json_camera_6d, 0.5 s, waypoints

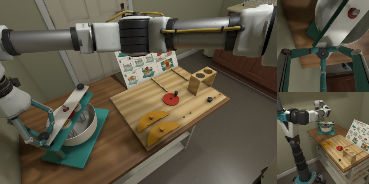R -313 145 479, 5 72 70, 99 4 -11, 24, tips 0 -18 198, 16 9 199, -17 11 199. Base. Camera 616, -5 -72 -70
{"arm": {"position": [-0.313, 0.145, 0.479], "rotation": [0.110, -0.696, 0.710, 0.993, 0.041, -0.114], "gripper": 0.024, "thumb": [0.000, -0.018, 0.198], "index": [0.016, 0.009, 0.199], "middle": [-0.017, 0.011, 0.199]}, "base": [0.000, 0.000, 0.000]}

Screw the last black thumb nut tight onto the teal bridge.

{"arm": {"position": [-0.314, 0.146, 0.477], "rotation": [0.972, -0.195, 0.127, 0.227, 0.673, -0.704], "gripper": 0.009, "thumb": [0.000, -0.001, 0.192], "index": [-0.011, 0.000, 0.189], "middle": [0.006, -0.008, 0.188]}, "base": [0.000, 0.000, 0.000]}
